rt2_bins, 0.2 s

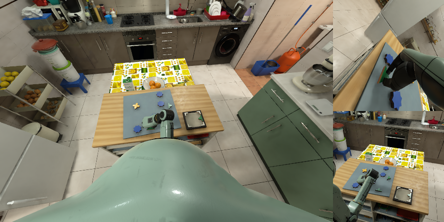R 470 118 56, 26 3 -97, -5 100 1, 5, tips 19 38 149, 22 71 150, 8 53 83, -13 49 73. Camera 100 -1 847, 54 -1 -84, -2 -100 0

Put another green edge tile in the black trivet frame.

0 132 108 142 128 128 104 255 128 128 128 128 128 128 128 128 126 128 129 126
